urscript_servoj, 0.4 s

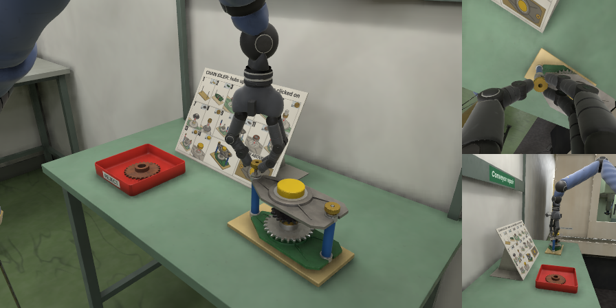R joints 29 134 -49 129 -57 22 -149, 298 -717 173, 0 0 -100, -25 -97 0, 18, tips 0 -21 175, 15 20 177, -15 19 177. Torso joints 588. Base. Camera -477 -731 562, 90 8 -44, 9 -100 0
servoj([0.4976, 2.3439, -0.8617, 2.2437, -0.9875, 0.3806, -2.6082])
rq_move(225)
set_thumb([0.000, -0.021, 0.175])
set_index([0.015, 0.020, 0.177])
set_middle([-0.015, 0.019, 0.177])
set_torso([0.588])
set_base([0.000, 0.000, 0.0000])

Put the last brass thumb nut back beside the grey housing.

servoj([0.4972, 2.3335, -0.8738, 2.2465, -0.9810, 0.3634, -2.6060])
rq_move(250)
set_thumb([0.000, -0.004, 0.168])
set_index([0.015, 0.007, 0.173])
set_middle([-0.015, 0.006, 0.173])
set_base([0.000, 0.000, -0.0003])
